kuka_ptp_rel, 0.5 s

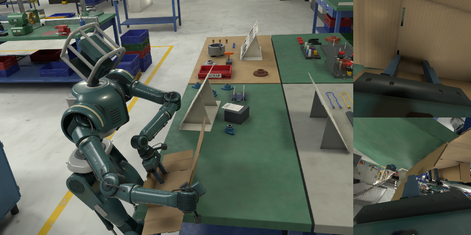R joints 52 41 -23 49 -76 110 -126, 518 -321 127, -11 86 -50, -80 -38 -47, 0. L joints 80 -11 -107 99 -124 89 -62, 337 -118 24, 41 3 -91, 5 -100 -1, 58. Torso joints 366. Base. Camera 748 -1329 986, -23 86 -46, 97 21 -8

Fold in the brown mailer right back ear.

R: PTP_REL {A1 -1.87, A2 5.30, A3 -8.36, A4 9.95, A5 8.07, A6 -4.12, A7 9.99}
R: GRIP(0.7)
L: PTP_REL {A1 0.21, A2 -0.01, A3 0.23, A4 0.16, A5 0.19, A6 0.19, A7 0.01}
L: GRIP(59.6)
SET_torso({t1 -2.6})
